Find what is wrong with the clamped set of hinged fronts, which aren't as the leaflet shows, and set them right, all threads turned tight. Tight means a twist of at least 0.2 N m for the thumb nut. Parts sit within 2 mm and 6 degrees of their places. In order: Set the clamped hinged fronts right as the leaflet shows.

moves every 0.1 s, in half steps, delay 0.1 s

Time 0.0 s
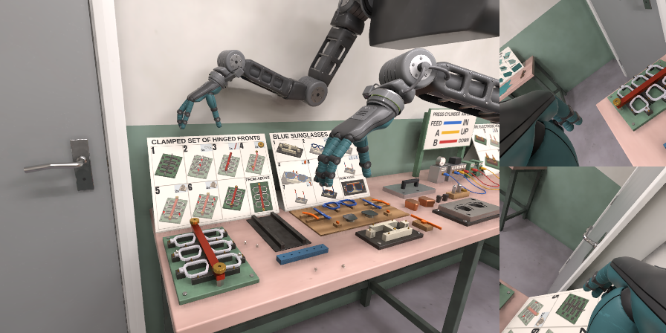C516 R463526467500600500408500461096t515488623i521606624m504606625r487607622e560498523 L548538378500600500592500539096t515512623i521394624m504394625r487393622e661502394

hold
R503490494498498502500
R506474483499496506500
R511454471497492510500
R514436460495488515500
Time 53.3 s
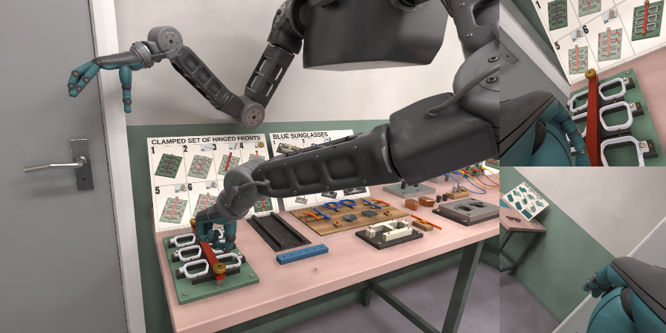C516 R413507417470594485426467442096t515488623i521606624m504606625r487607622e499518493 L478587384499600502564503423000t517464606i519446608m507457571r490459563e560497318

L415526491502538500500
L425538494502530500500
L449542497502520502500
L474536499
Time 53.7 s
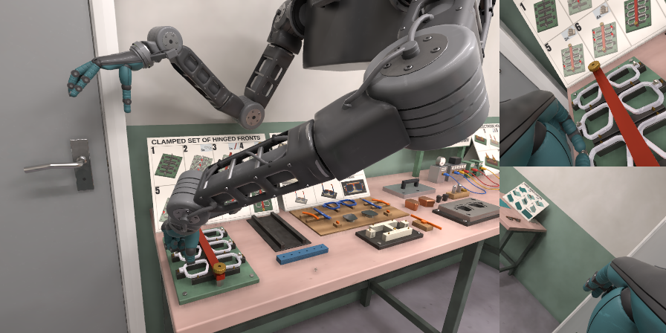C516 R413507417470594485426467442096t515488623i521606624m504606625r487607622e499518493 L464594383499600504548504412000t517464606i519446608m507457571r490459563e545499329

L492524499
hold
hold
hold
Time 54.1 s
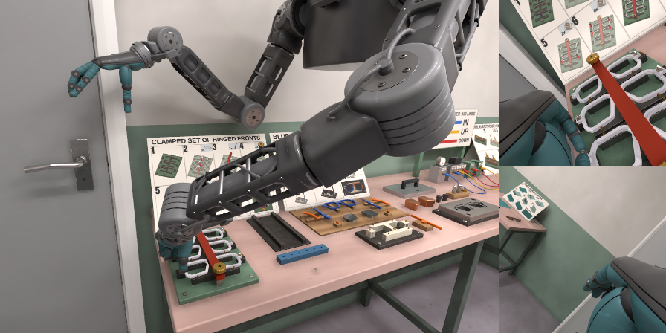C516 R413507417470594485426467442096t515488623i521606624m504606625r487607622e499518493 L463596383498600504548504412000t517464606i519446608m507457571r490459563e544501332

hold
L500504498498502500500
L500506498496502500500
L500506498496502500500
L500506500
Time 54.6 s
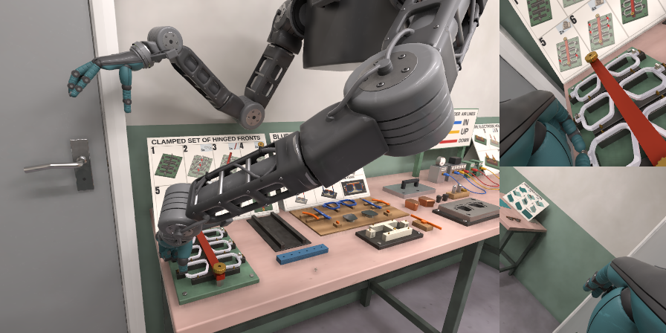C516 R413507417470594485426467442096t515488623i521606624m504606625r487607622e499518493 L464597382498600502547502412000t517464606i519446608m507457571r490459563e543501332

hold
L500504500
hold
hold
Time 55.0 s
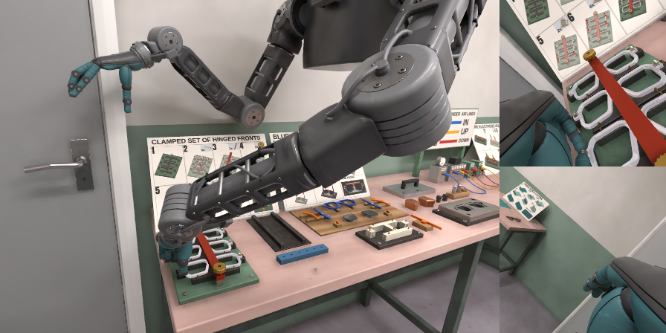C516 R413507417470594485426467442096t515488623i521606624m504606625r487607622e499518493 L463598382498600502547502412000t517464606i519446608m507457571r490459563e543502333

hold
Lt500499500
Lt501500500i500501500
Lt500502500i500498500
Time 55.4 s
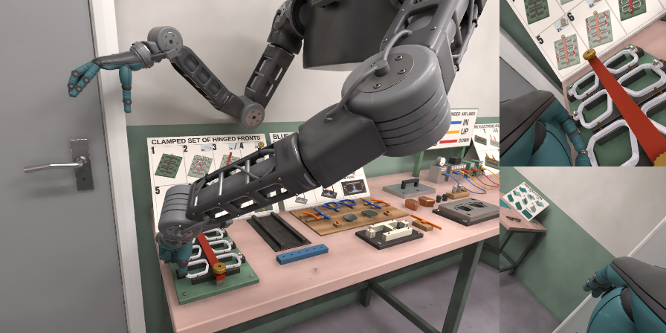C516 R413507417470594485426467442096t515488623i521606624m504606625r487607622e499518493 L463598382498600502547502412000t518465607i519446608m507457571r490459563e543502333

Lt500505501i499495500
Lt500507501i499490500m500500501r500500501
Lt500504500i499492500m500500502r500500502
hold
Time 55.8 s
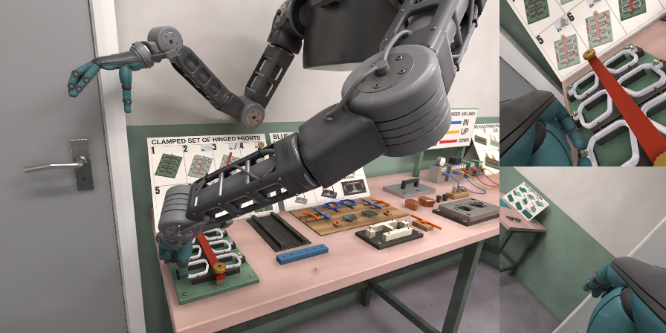C516 R413507417470594485426467442096t515488623i521606624m504606625r487607622e499518493 L463598382498600502547502412009t518471607i518438608m507457572r490459564e543502333

Li500499500
Lt500499500m499500501r500500501
L500494502
L500486502t500499500
L498482502
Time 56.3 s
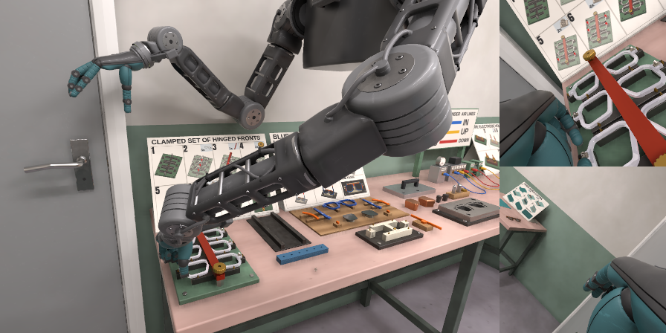C516 R413507417470594485426467442096t515488623i521606624m504606625r487607622e499518493 L464597382498600502547502412008t518470607i518437608m506457574r490459566e544501332

L497486506
L495494513
L496500517
L495504513
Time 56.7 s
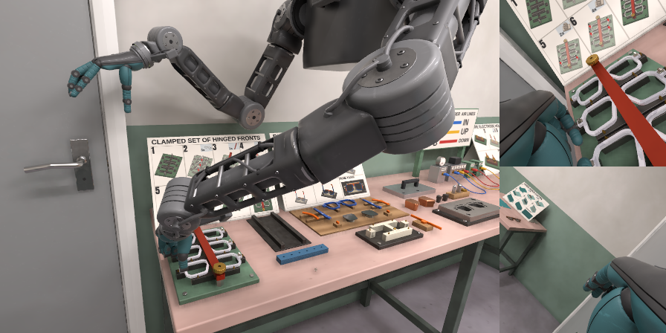C516 R413507417470594485426467442096t515488623i521606624m504606625r487607622e499518493 L463595385498600502547502412008t518470607i518437608m506457574r490459566e543501332

L496508504
L498510500
L500510500
L502508500
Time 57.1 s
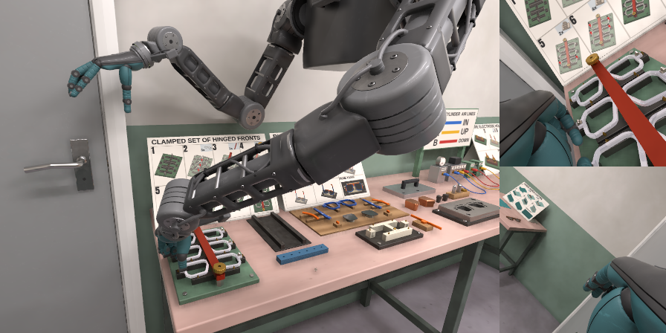C516 R413507417470594485426467442096t515488623i521606624m504606625r487607622e499518493 L462596385498600502547502412008t518469606i518437608m506457574r490459566e542501334

hold
hold
L512484501500496500500t499500501
L528462501500490500500
L557452502500478500500
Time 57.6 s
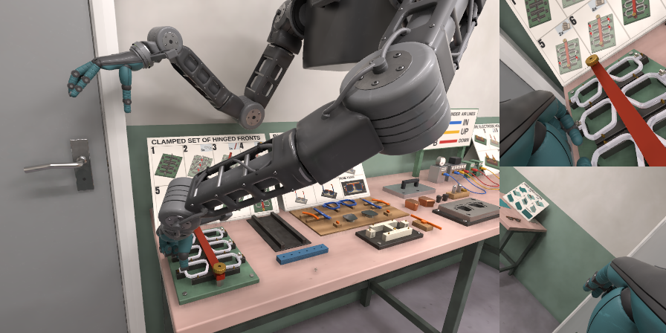C516 R413507417470594485426467442096t515488623i521606624m504606625r487607622e499518493 L466592385498600501551502414008t517469607i518437608m506457574r490459566e544499329

L585458505500468498500e575482432
L606472511500462498500e601502447
L612486515502460498500e620522470
L618498514500458500500e634532488
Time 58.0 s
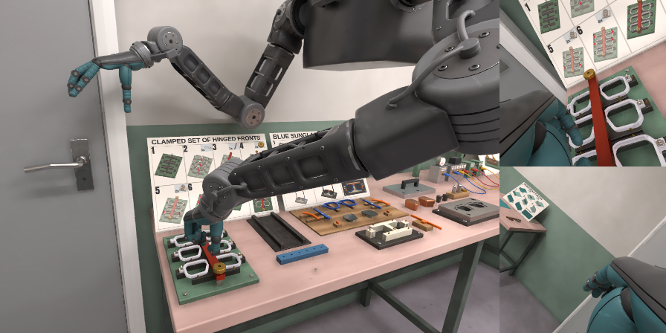C516 R413507417470594485426467442096t515488623i521606624m504606625r487607622e499518493 L487587388499600501572501430008t517469607i518437608m506457574r490459566e563499319

L628504511500454500500
L634508510500452500500
L633514506500450498500
L629522507498450498500
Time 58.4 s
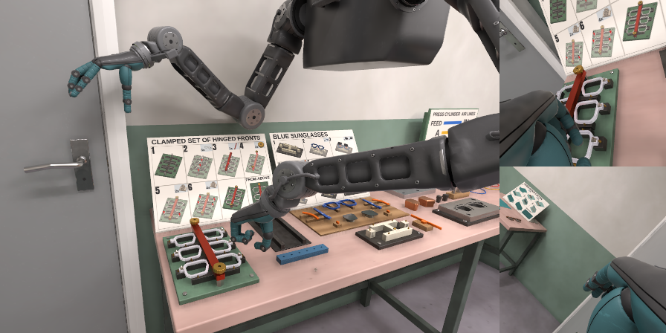C516 R413507417470594485426467442096t515488623i521606624m504606625r487607622e499518493 L510588390499600501589501454008t517469607i518437608m506457574r490459566e594504322

L628528509498450498500
L624532509498454500500
L613538508500460500500
L591540507500472500500e580488552
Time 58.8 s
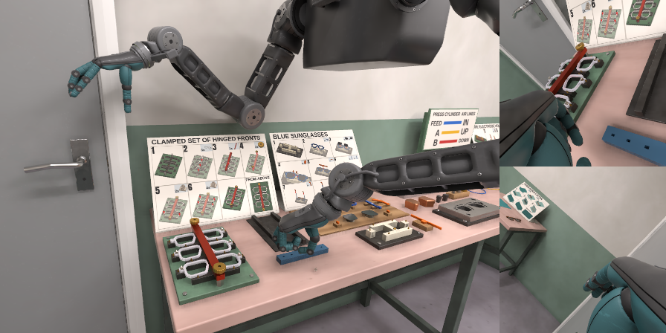C516 R413507417470594485426467442096t515488623i521606624m504606625r487607622e499518493 L535594392500600501599500484008t517469607i518437608m506457574r490459566e620503335

L559538504498486500500e542494534
L528528501
hold
hold
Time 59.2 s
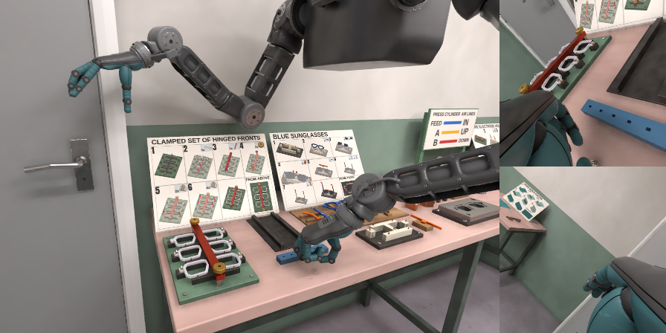C516 R413507417470594485426467442096t515488623i521606624m504606625r487607622e499518493 L543599392500600500600500491008t517469607i518437608m506457574r490459566e626503340

L500500500
hold
L500502500
L502508498
L502516498
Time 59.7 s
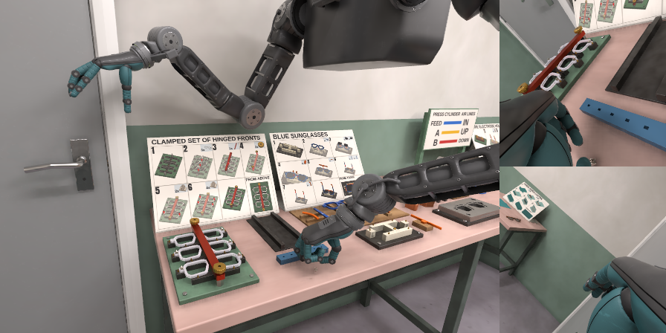C516 R413507417470594485426467442096t515488623i521606624m504606625r487607622e499518493 L543600392500600500600500490008t517469607i518437608m506457574r490459566e626503340

L502524498
L502526500
L502520498
L500512498
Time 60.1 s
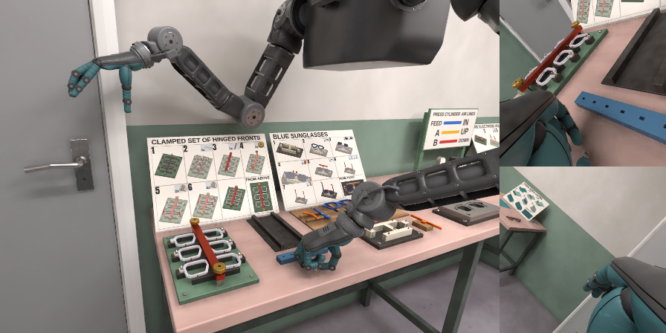C516 R413507417470594485426467442096t515488623i521606624m504606625r487607622e499518493 L543604392500600500600500491008t517469607i518437608m506457574r490459566e626504342

L500506498
hold
hold
L502500500t500496500i500505500
Lt500495500
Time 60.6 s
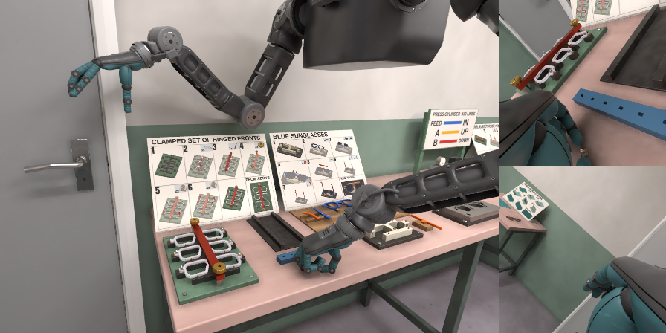C516 R413507417470594485426467442096t515488623i521606624m504606625r487607622e499518493 L543605392500600500600500491006t517468607i518437608m506457574r490459566e625505342

Li500505500
Li501505500
Li501505500
Lt501499500i501505500
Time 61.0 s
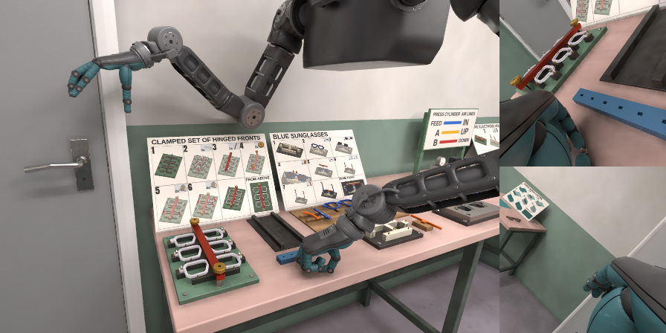C516 R413507417470594485426467442096t515488623i521606624m504606625r487607622e499518493 L544605392500600500600500491000t517464607i519443608m506457574r490459566e626505342

Lt500503500i500505500
Lt501501499i500501499r500500499
Lt500501499m500500499
Lt500497499i500501499m500500498r500500498
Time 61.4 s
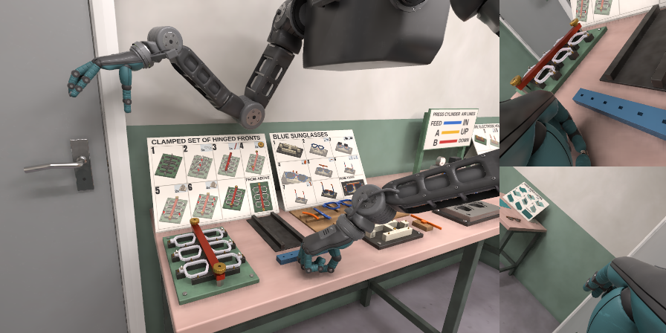C516 R413507417470594485426467442096t515488623i521606624m504606625r487607622e499518493 L544605392500600500600500491000t518466606i519446608m506457574r490459565e626505342

L500498500t500498500
L500494500
L500490500
L500486500m500500499
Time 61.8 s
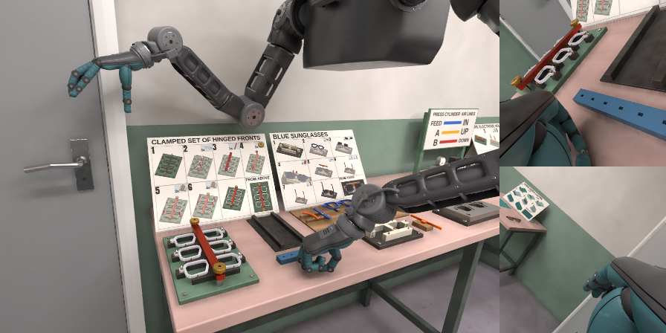C516 R413507417470594485426467442096t515488623i521606624m504606625r487607622e499518493 L543604392500600500600500491000t517465606i519446608m506457572r490459564e626504342

L500482500
L500482500
L500488500
hold
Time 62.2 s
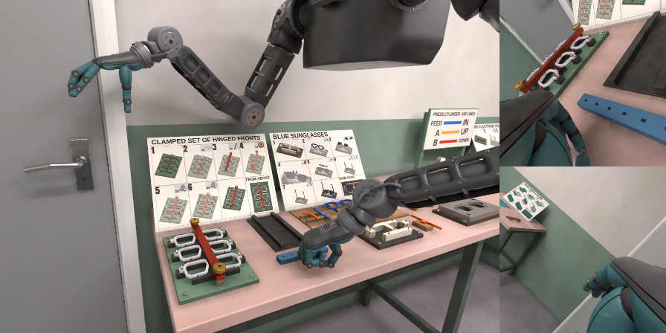C516 R413507417470594485426467442096t515488623i521606624m504606625r487607622e499518493 L544601392500600500600500490000t517465607i519446608m506457571r490459564e626503340

hold
hold
L482482504500504500500
L459464508500508500500
L425458514500520500500
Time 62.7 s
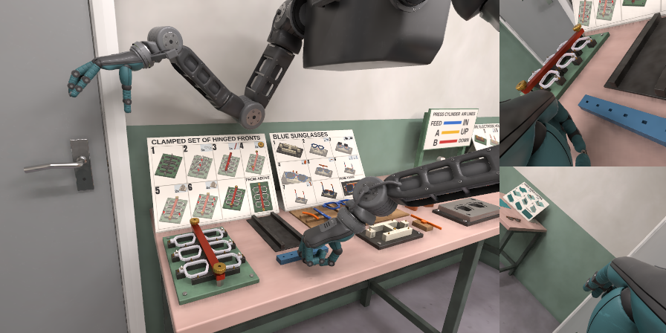C516 R413507417470594485426467442096t515488623i521606624m504606625r487607622e499518493 L541599392500600500599500489000t517465607i519446608m506457571r490459564e624503338

L400464522500532500500
L378470529500540500500
L371476533502542500500
L369484534502542500500
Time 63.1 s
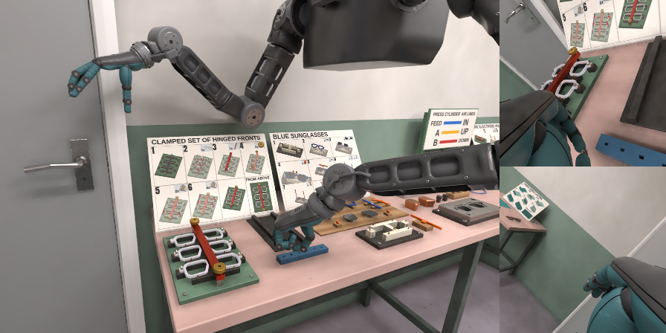C516 R413507417470594485426467442096t515488623i521606624m504606625r487607622e499518493 L517591398500600500593500464000t517465607i519446608m506457571r490459564e603510332

L369488534500542500500e344512484
L367490532500542500500e338500490
L366490530502544500500
L368494530502544500500
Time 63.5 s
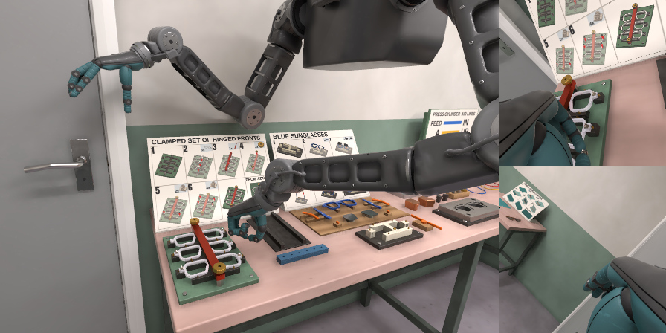C516 R413507417470594485426467442096t515488623i521606624m504606625r487607622e499518493 L494590403499600499581500441000t517465607i519446608m506457571r490459564e571510330

L368498530502542500500
L371506531502542500500
L372512529500540500500
L386518528500532500500
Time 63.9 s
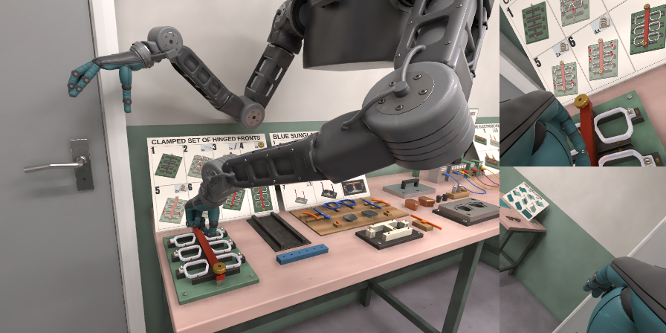C516 R413507417470594485426467442096t515488623i521606624m504606625r487607622e499518493 L464591409499600500557500418000t517465607i519446608m506457571r490459564e540503338

L404522524502524500500
L439526516502514500500
L471524507
L492518499
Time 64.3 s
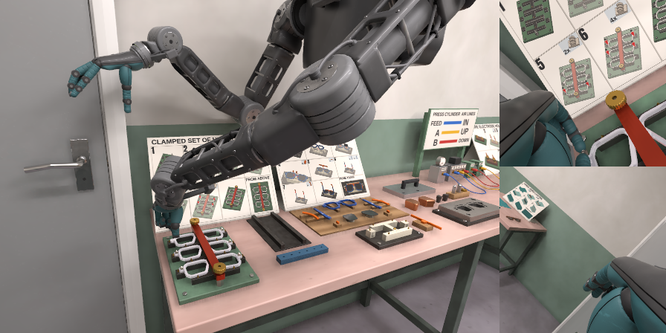C516 R413507418470594485426467442096t515488623i521606624m504606625r487607622e499518493 L450594413500600501547501412000t517465607i519446608m506457571r490459564e529503356

hold
hold
hold
L502502500
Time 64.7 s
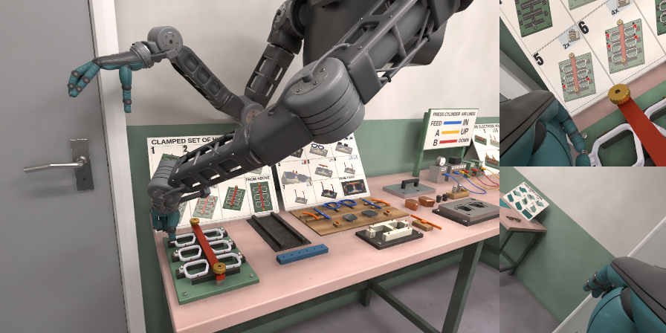C516 R413507417470594485426467442096t515488623i521606624m504606625r487607622e499518493 L450596412500600501547501412000t517465607i519446608m506457571r490459564e529503357

hold
L500500500500500502500
L500502500500500504500
L502506498502500504500
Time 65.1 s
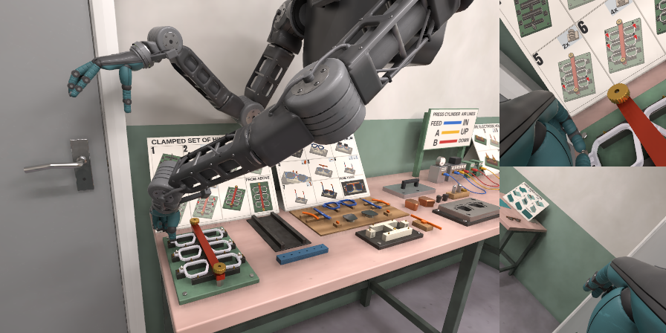C516 R413507417470594485426467442096t515488623i521606624m504606625r487607622e499518493 L450596412498600501547501412000t517465607i519446608m506457571r490459564e529503356

L502508498
L502506498
L500504500500502502500
hold
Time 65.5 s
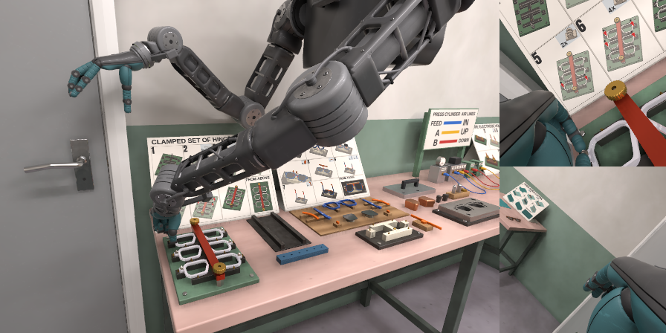C516 R413507417470594485426467442096t515488623i521606624m504606625r487607622e499518493 L450597412497600502546503411000t517465607i519446608m506457571r490459564e530504357

L500502500500500500500
hold
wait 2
Lt500499500i500501500
Lt500502500i500498500
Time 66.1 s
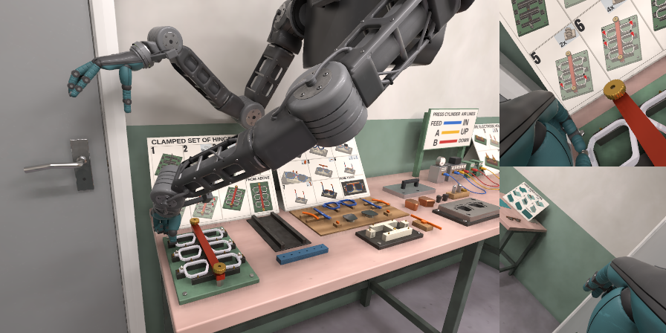C516 R413507417470594485426467442096t515488623i521606624m504606625r487607622e499518493 L450598412497600502546503411000t517465607i519446608m506457571r490459564e530504357

L502500500t500505501i499496500
Lt500508501i499490500m500500501
Lt500504500m500500502r500500501
Lt500500499i499495500r500500502
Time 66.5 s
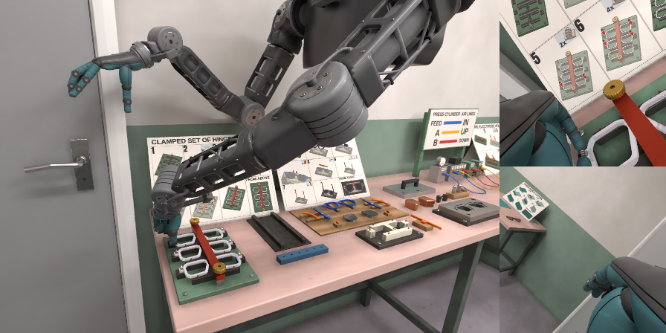C516 R413507417470594485426467442096t515488623i521606624m504606625r487607622e499518493 L450598412497600502546503411008t517471607i518440608m506457572r490459564e530504357

Lm500500502
hold
L500496500
L500486500
L498482502
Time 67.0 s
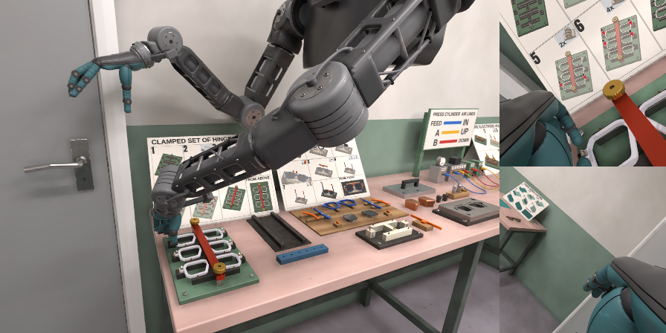C516 R413507417470594485426467442096t515488623i521606624m504606625r487607622e499518493 L450597412497600502546503411008t517469606i518437608m506457574r490459566e530504356

L497486506
L495494515
L496500519
L495504513
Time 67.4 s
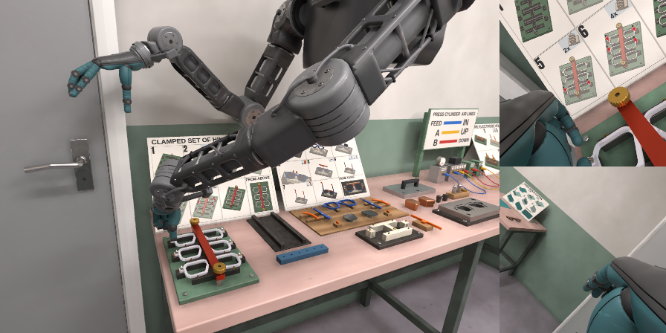C516 R413507417470594485426467442096t515488623i521606624m504606625r487607622e499518493 L450595414497600502546503411008t517469606i518437608m506457574r490459566e529503356

L499508506
L500510502
L500510500
L498508500
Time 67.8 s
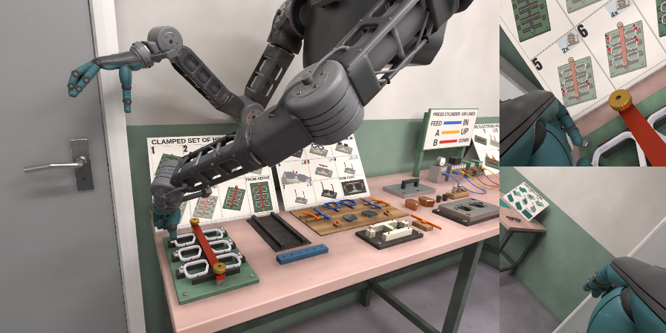C516 R413507417470594485426467442096t515488623i521606624m504606625r487607622e499518493 L449596415497600502546503411008t517469606i518437608m506457574r490459566e529504359

hold
hold
L502504500
Lt499500502
hold
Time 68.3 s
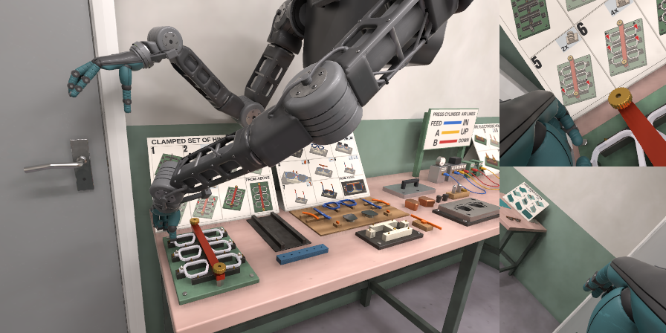C516 R413507417470594485426467442096t515488623i521606624m504606625r487607622e499518493 L449596415497600502546503411007t518469605i518437608m506457574r490459566e529504359

L502500498
L507484489t500501503
L516464476
L533448452500498500500t500501500
L552446434500496498500t500500499
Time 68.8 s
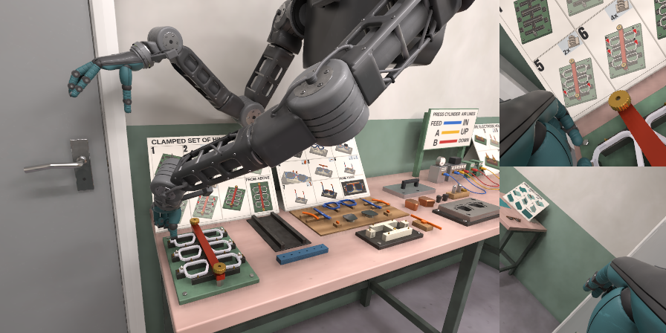C516 R413507417470594485426467442096t515488623i521606624m504606625r487607622e499518493 L451592412497600501546503411008t517470608i518437608m506457574r490459566e532502348

L568450419500496498500e556472382
L576456414500496498500e565468389
L577460410500496498500t500500499e572466398
L577464410500496496500
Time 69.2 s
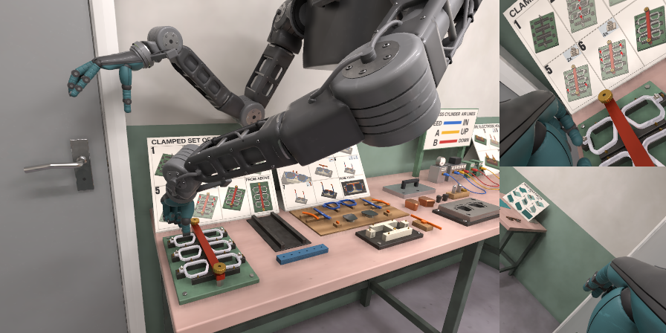C516 R413507417470594485426467442096t515488623i521606624m504606625r487607622e499518493 L467581394497600501550502413008t517469607i518437608m506457574r490459566e545496325

L579470411500496496500
L582476413
L582478413500496498500
L577474410500496498500
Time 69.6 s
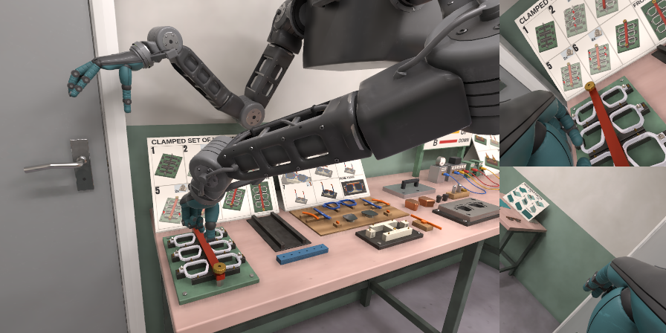C516 R413507417470594485426467442096t515488623i521606624m504606625r487607622e499518493 L482576378499600500551501414008t517469606i518437608m506457574r490459566e563489311

L575474410500496498500
L572478414500496498500
L556484434
L538490456
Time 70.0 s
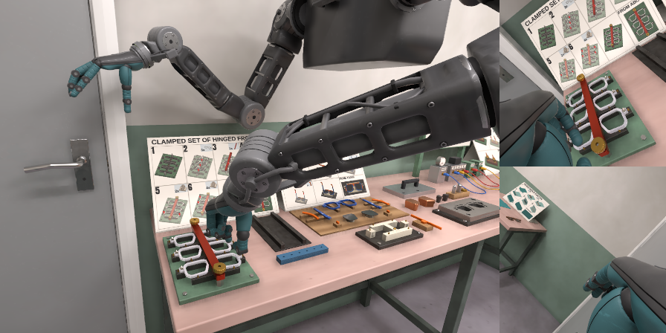C516 R413507417470594485426467442096t515488623i521606624m504606625r487607622e499518493 L497571361499600500554500416008t517469606i518437608m506457574r490459566e579479303

L518496480
hold
hold
hold
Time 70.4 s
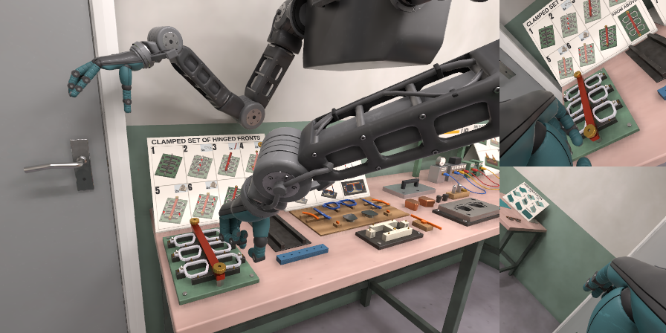C516 R413507417470594485426467442096t515488623i521606624m504606625r487607622e499518493 L501570357500600500554500416008t517469606i518437608m506457574r490459566e582477302

hold
L500500498
hold
hold
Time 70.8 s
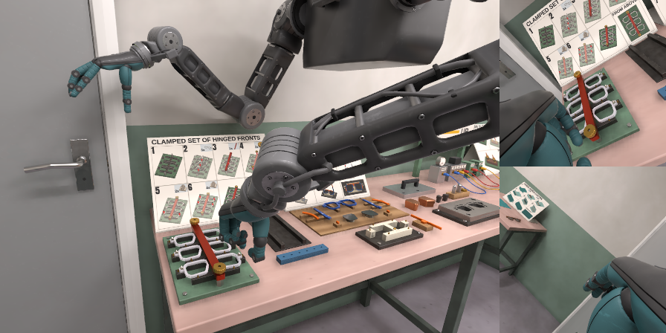C516 R413507417470594485426467442096t515488623i521606624m504606625r487607622e499518493 L500570357500600500554500416008t517469606i518437608m506457574r490459566e582477302

hold
hold
